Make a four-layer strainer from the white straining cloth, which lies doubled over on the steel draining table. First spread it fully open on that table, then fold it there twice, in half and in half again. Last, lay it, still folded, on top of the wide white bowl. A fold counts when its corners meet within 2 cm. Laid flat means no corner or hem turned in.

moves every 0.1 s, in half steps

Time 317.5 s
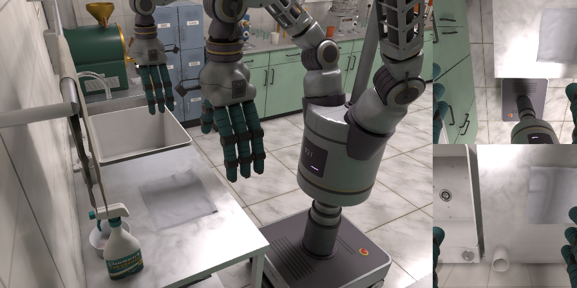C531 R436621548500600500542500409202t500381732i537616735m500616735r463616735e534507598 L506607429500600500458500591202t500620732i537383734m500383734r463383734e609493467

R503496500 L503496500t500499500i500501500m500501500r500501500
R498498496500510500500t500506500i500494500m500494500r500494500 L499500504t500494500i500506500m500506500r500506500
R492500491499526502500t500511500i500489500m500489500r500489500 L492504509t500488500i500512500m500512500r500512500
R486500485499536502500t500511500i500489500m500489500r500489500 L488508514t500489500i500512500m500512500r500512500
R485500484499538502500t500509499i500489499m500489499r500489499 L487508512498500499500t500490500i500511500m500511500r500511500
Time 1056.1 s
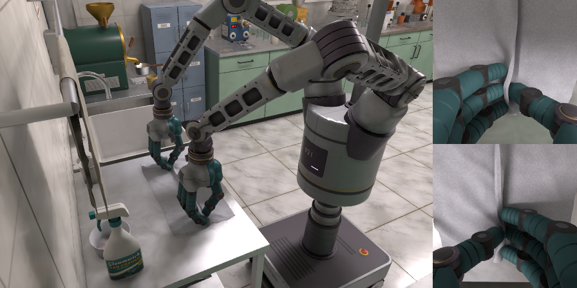C531 R444701545498600499411498454000t500485732i537505735m500513736r463505735e518532571 L486701464497600498589504546006t500521731i537491735m500487735r463495735e575547437

Rt500501500m500498499 Lt500499500i500501499m500503499r500501499
Rt500504498i500498499m500496498r500498499 Lt500496499i500501499m500505498r500503499
Rt500507498i500496499m500495498r500497499 Lt500493497i500502498m500506497r500504498
Rt500509497i500496498m500494498r500496498 Lt500493498m500507498
R501504498t500508497 L500506500
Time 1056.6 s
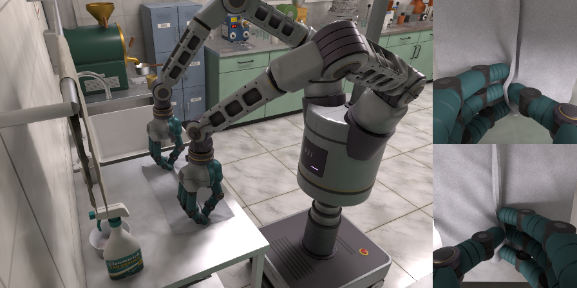C531 R444701545498600499411498454000t500485731i537502733m500513735r463502733e518531571 L486701464497600498589504546003t500518730i537494733m500487735r463498733e575547437

R498504496 L498506499
R495504496 L497504500
R495504496 L496504499
R498504496 L496504499
R498504496 L497504497
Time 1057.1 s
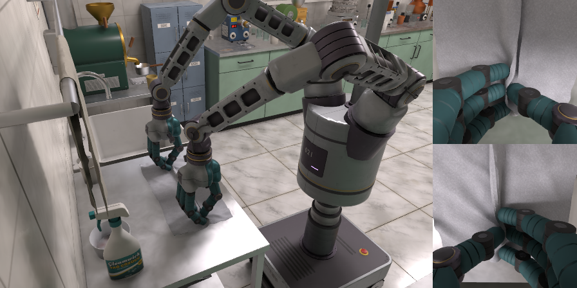C531 R443701544498600499411498454000t500485731i537501733m500514735r463501733e518532571 L485701464497600498589504546000t500517730i537494733m500489735r463498733e574547437

R498504496 L497504497
R498504496 L494504498
R497504495 L494504498
R497504495 L496504499
R497504495 L496504499
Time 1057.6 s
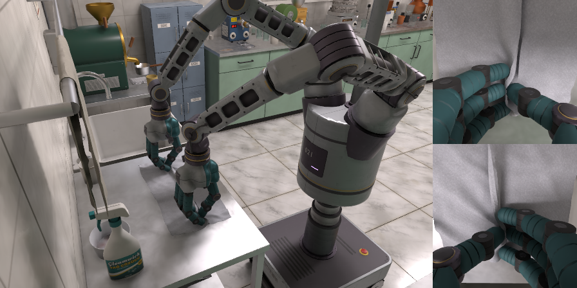C531 R442701543498600499411498454000t500485731i537501733m500514735r463501733e517533570 L483701463497600498589504546000t500517730i537494733m500489735r463498733e573548437

R498504496 L496504499
R498506496 L494504498
R497504497 L494504498
R497504497 L494504498i500501500
R497506495 L496504499
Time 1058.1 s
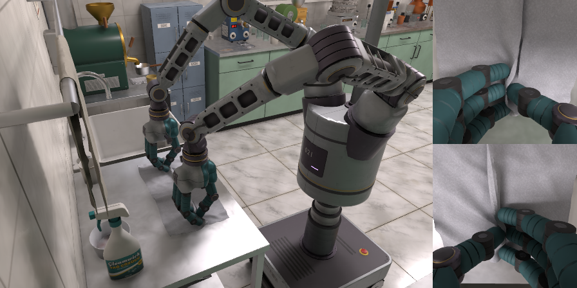C531 R440701542498600499411498454000t500486731i537501733m500514735r463501733e517534570 L481701463497600498589504546000t500517730i537495733m500489735r463498733e572549438

R497504495 L497504497
R498504496 L497504497t500496499
R500506497 Lm500505498
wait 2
R503504500
R503500500 L503500500
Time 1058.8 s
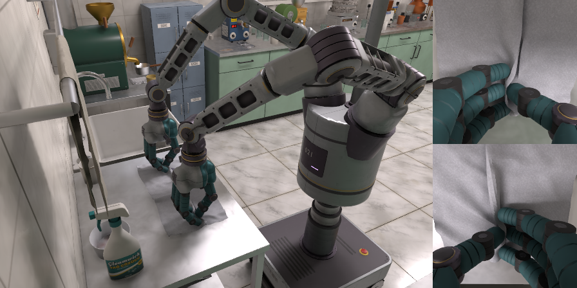C531 R440701541498600499411498454000t500486731i537501733m500514735r463501733e517535569 L481701463497600498589504546000t500517730i537495733m500489735r463498733e572550438

R503496500 L503496500
R503486500 L503486500
R503478500 L503476500t500496498
R502468501 L502468501
R502464501 L503466500
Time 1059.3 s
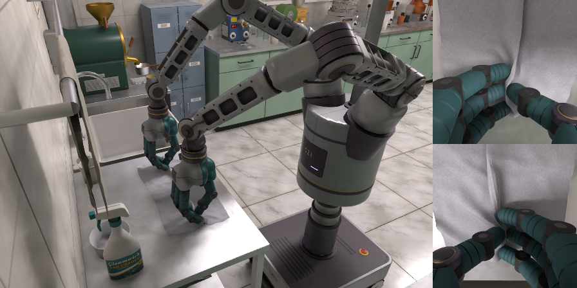C531 R440697541498600498411497454000t500486731i537501733m500514736r463501733e518532570 L480698463496600498589504546000t500517730i537495733m500489735r463499733e573547438

R503460500 L503462500
R503460500 L503460500e507494495
R503472500 L502472501
hold
hold
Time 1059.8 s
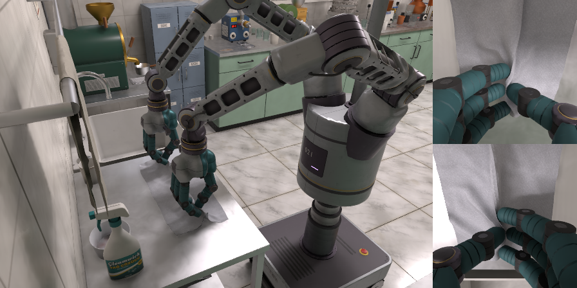C531 R440690541498600498411497454000t500486731i537501733m500514736r463501733e520528571 L481691463496600498589504546000t500517730i537495733m500489735r463499733e575544438

R500498500
hold
hold
hold
hold
